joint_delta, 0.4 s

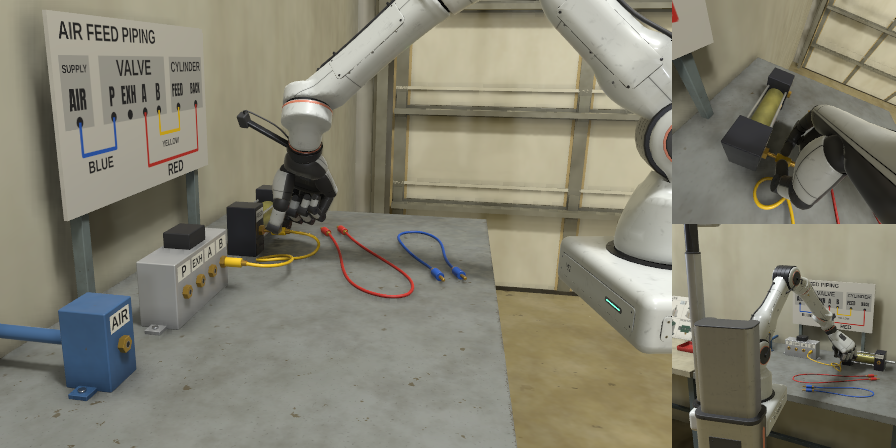R joints 19 37 93 -56 50 111, 670 -307 891, 30 7 -95, -27 -95 -15, 0, tips 26 50 154, 27 79 156, 9 64 89, -14 61 80, -31 59 72. Torso joints 543. Camera 588 891 1232, -2 -97 -26, -100 2 1

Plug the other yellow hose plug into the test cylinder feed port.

R499504493501503498500t502515493i502487492m500500500r500500499l501500501
